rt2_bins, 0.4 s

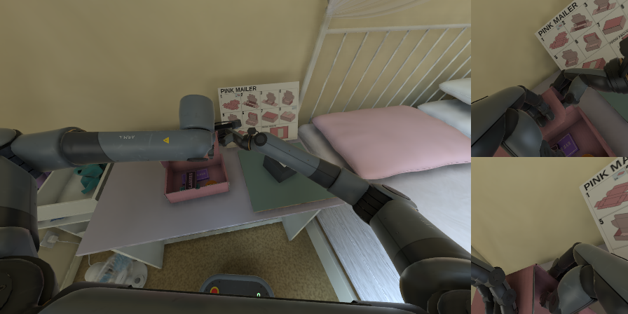R 593 126 931, -32 91 -26, 94 33 1, 4, tips 16 37 123, 24 56 124, 6 58 123, -14 61 121. L 511 115 977, -4 -1 -100, -95 -31 4, 47, tips 17 -15 123, 26 -79 125, 6 -78 124, -15 -79 121. Base. Head 3 48. Camera 129 4 1365, 67 4 -74, 5 -100 0

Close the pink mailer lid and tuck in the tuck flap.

0 128 128 128 128 128 128 255 128 128 128 128 127 128 128 127 128 128 128 128 130 130 154 128 129 128 127 128 128 128 128 128 128 128 128 128 128 128 128 128 128 128 128 128
